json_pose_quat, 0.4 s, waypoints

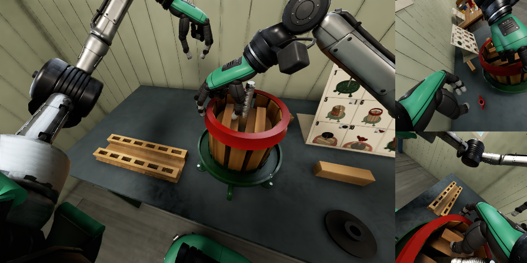R 442 108 239, -1 6 -100, -12 99 6, 67, tips 15 6 124, 24 87 126, 7 88 125, -10 40 66, -22 39 59. L 608 230 321, 0 0 -100, -42 91 0, 26, tips 14 -22 124, 24 -62 125, 7 -62 125, -10 -42 56, -21 -41 51. Base. Camera 176 35 469, 60 32 -73, 38 -92 -9
{"right": {"position": [0.442, 0.108, 0.239], "rotation": [0.003, 0.059, -0.998, -0.031], "gripper": 0.067, "thumb": [0.015, 0.006, 0.124], "index": [0.024, 0.087, 0.126], "middle": [0.007, 0.088, 0.125], "ring": [-0.010, 0.040, 0.066], "little": [-0.022, 0.039, 0.059]}, "left": {"position": [0.608, 0.230, 0.321], "rotation": [0.002, -0.213, 0.977, 0.002], "gripper": 0.026, "thumb": [0.014, -0.022, 0.124], "index": [0.024, -0.062, 0.125], "middle": [0.007, -0.062, 0.125], "ring": [-0.010, -0.042, 0.056], "little": [-0.021, -0.041, 0.051]}, "base": [0.000, 0.000, 0.000]}

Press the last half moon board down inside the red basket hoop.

{"right": {"position": [0.436, 0.117, 0.255], "gripper": 0.066, "index": [0.023, 0.088, 0.126], "middle": [0.006, 0.086, 0.125], "ring": [-0.010, 0.040, 0.065], "little": [-0.021, 0.039, 0.059]}, "left": {"thumb": [0.015, -0.022, 0.124], "index": [0.024, -0.063, 0.125], "middle": [0.007, -0.063, 0.125], "ring": [-0.010, -0.043, 0.056], "little": [-0.021, -0.041, 0.052]}}
